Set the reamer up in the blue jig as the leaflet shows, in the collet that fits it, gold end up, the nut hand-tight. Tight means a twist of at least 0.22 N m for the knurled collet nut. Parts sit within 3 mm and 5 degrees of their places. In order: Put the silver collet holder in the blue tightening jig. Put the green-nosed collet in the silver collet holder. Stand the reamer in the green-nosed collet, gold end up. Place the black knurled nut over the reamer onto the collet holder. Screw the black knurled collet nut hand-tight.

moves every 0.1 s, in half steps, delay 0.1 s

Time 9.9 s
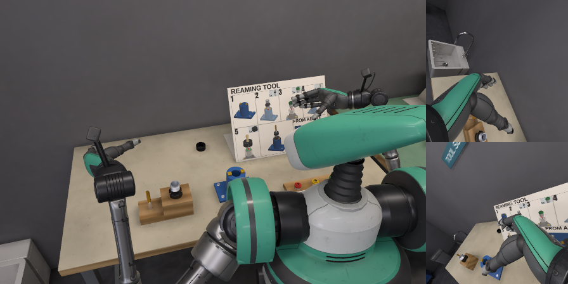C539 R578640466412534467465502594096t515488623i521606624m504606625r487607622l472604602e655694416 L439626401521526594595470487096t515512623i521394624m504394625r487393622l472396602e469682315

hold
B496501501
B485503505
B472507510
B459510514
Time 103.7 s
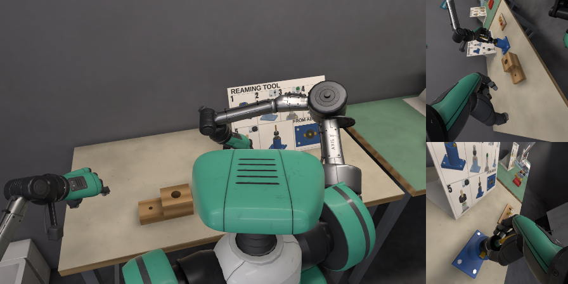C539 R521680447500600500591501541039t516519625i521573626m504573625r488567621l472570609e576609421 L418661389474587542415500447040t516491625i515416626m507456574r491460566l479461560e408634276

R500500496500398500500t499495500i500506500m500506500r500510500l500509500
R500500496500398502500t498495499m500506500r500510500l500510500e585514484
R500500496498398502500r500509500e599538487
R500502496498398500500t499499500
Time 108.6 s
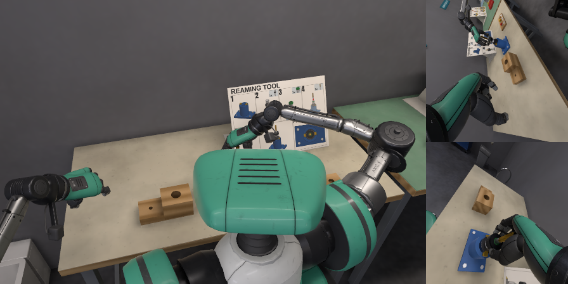C539 R522680446500600500401500512033t513523624i522571625m503570625r488563621l472566610e622635410 L418661389474587543415500447040t516491625i515416626m507456574r491460566l479461560e408634276

R498504500502576498500
R498504500502564498500
R498504500502556498500
R498502502502552498500e479474512
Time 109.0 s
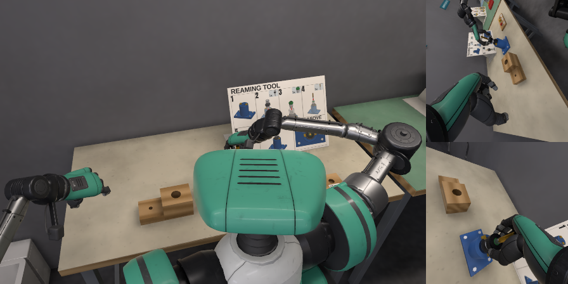C539 R521680445499600500422499562033t514523624i521571625m503570625r488563621l472566610e623633409 L418661389474587543415500447040t516491625i515416626m507456574r491460566l479461560e408634276

R498502502500552498500
R498502502500552498500
R498502502502552496500
R500502504502552496500
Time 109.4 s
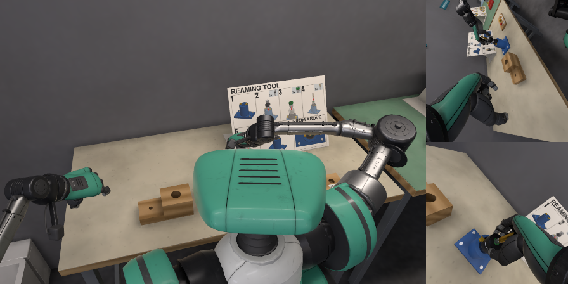C539 R521680445499600500451500587033t515523624i521572625m503570625r488563621l472566610e619628412 L418661389474587543415500447040t516491625i515416626m507456574r491460566l479461560e408634276

R500502504502554498500e454462519
R500502504502554498500
R500500504500552498500
R501500506500552498500
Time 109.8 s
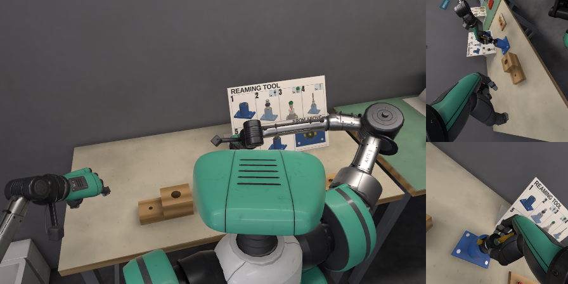C539 R521680445499600500487500599033t515523624i521572625m503570625r488563621l472566610e610621416 L418661388474587543415500447040t516491625i515416626m507456574r491460566l479461560e408634276

R501500506502552498500m502489497
R501500506502554498500e444474517
R501500506500554498500
R501500506500552498500
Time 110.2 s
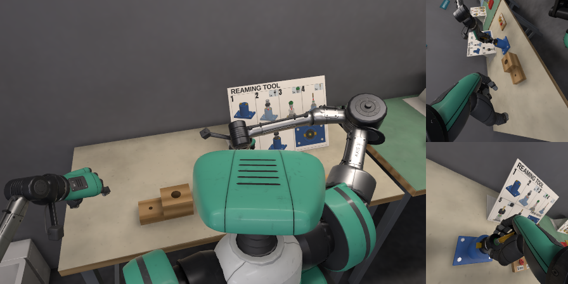C539 R521680446499600500525500597033t514523624i521571625m503570625r488563621l472566610e600616419 L418661388474587543415500447040t516491625i515416626m507456574r491460566l479461560e408634276

R503500506502552498500e449484510
R504500504502554498500
R504498504500554498500t511535487
R504498504500554498500
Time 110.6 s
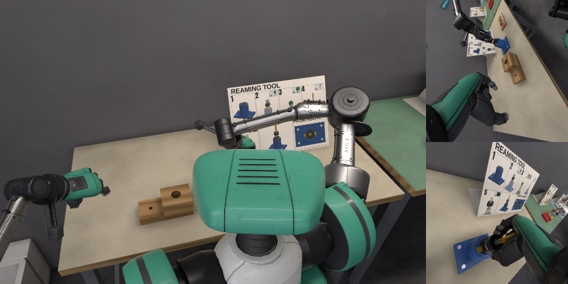C539 R521680446499600500559500581033t509522624i521570625m504570626r488563621l472566610e589613421 L418661389474587543415500447040t516491625i515416626m507456574r491460566l479461560e408634276

R504498504500546498500t515536487
R504498504500526498500
R500500500500492500500
Rt517536487
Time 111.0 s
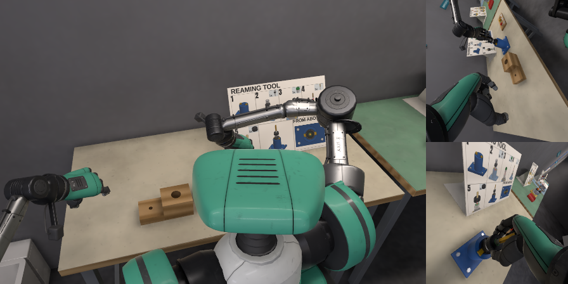C539 R521680446499600500580501560033t508522624i522569625m505570626r488563621l472566610e583614423 L418661389474587543415500447040t516491625i515416626m507456574r491460566l479461560e408634276

hold
hold
R500500502
Rt511527492i499486496m500492497
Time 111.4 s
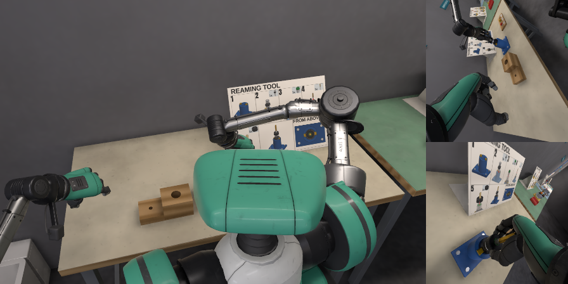C539 R521680446499600500575501566033t511522624i521570625m504570626r488563621l472566610e585614423 L418661389474587543415500447040t516491625i515416626m507456574r491460566l479461560e408634276

R500498502t504508499i500496499m500498499
Rt500499500i500501500m500501500r500501500l500501500
R500496502t500499500i500501500m500501500r500502500l500502500
R500492502500500500500t501499500i500502500m500502500r500503500l500503500
R502478504500494500500t501499500i500502500m500503500r500503500l500503500
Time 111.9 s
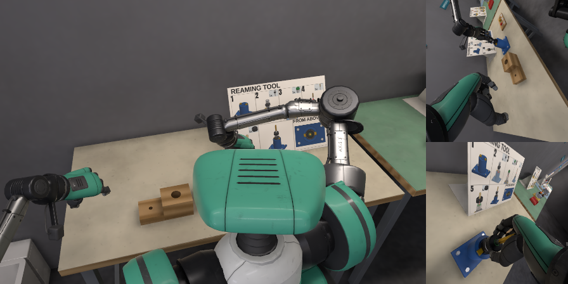C539 R521680446499600500576501565038t510519624i522572625m504572626r488565621l472567610e585614423 L418661389474587543415500447040t516491625i515416626m507456574r491460566l479461560e408634276

R504460504500486500500t502495500i500506500m500506500r500508500l500508500
R504438504500476500500t504490500i499511500m500510500r500516500l501513500
R502424502500470500500t504489500i499513500m500511500r500517500l500517500e530476478
R506420499500466498500t503493500i499508500r500513500l501512500e533476474
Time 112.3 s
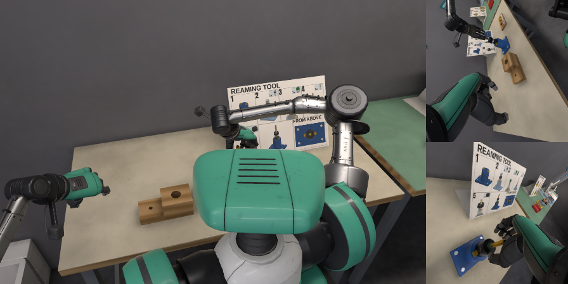C539 R521670447499600500566501575053t513512624i521580626m504580626r488577621l472578610e588612421 L418661389474587543415500447040t516491625i515416626m507456574r491460566l479461560e408634276

R515428494500466496500i500503500e539484475
R535452492497466490500l500502499
R553470492494468487500
R565486488494470483500t500501500
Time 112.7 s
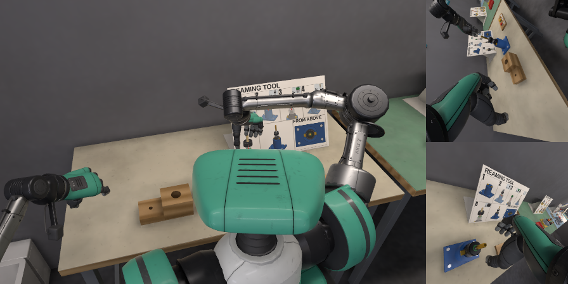C539 R527657446504600499545499589063t515507624i521585626m504585626r488586621l473587609e597608416 L418661389474587543415500447040t516491625i515416626m507456574r491460566l479461560e408634276

R571490488494470483500
R571492488494470483500
R571490486494468483500
R571490486494468483500
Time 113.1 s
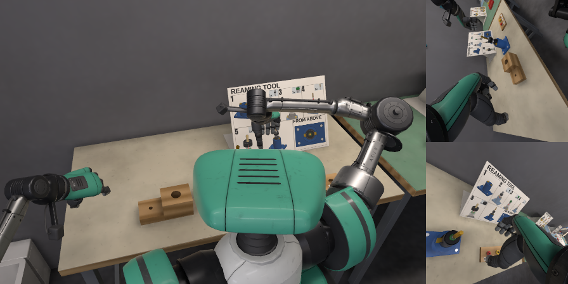C539 R543654444517598498524497597062t515508624i521585626m504585626r488586621l472588609e611615411 L418661389474587543415500447040t516491625i515416626m507456574r491460566l479461560e408634276

R569492486496470482500
R561494489496474484500
R553492490496478486500
R543494491497482488500
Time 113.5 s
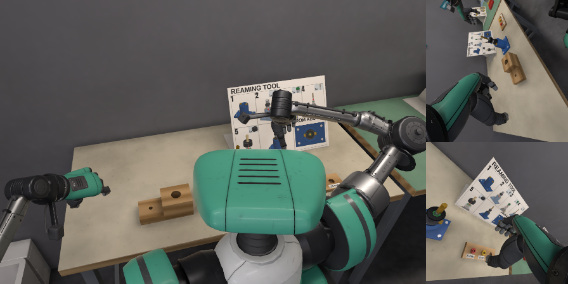C539 R557653441529596501503498600062t515508624i521585626m504585626r488586621l472588609e624625405 L418661389474587543415500447040t516491625i515416626m507456574r491460566l479461560e408634276

R532496494497486490500
R516498496497492494500
R506498499
hold
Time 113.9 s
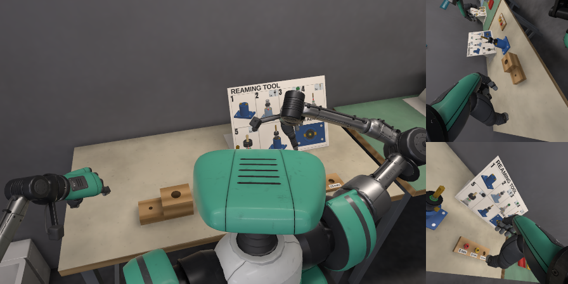C539 R563652440534594502494500600062t515508624i521585626m504585626r488586621l472588609e629631402 L418661389474587543415500447040t516491625i515416626m507456574r491460566l479461560e408634276

hold
hold
hold
hold
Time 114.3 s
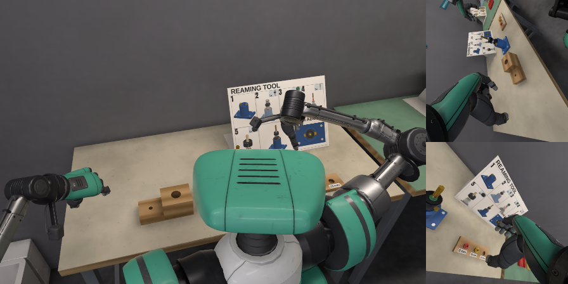C539 R563652440534594502494500600062t515508624i521585626m504585626r488586621l472588609e629631402 L418661389474587543415500447040t516491625i515416626m507456574r491460566l479461560e408634276

hold
hold
hold
hold
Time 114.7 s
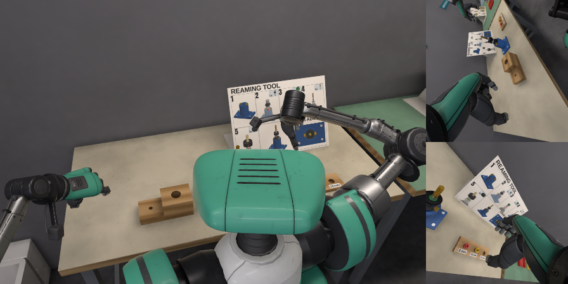C539 R563652440534594502494500600062t515508624i521585626m504585626r488586621l472588609e629631402 L418661389474587543415500447040t516491625i515416626m507456574r491460566l479461560e408634276

done
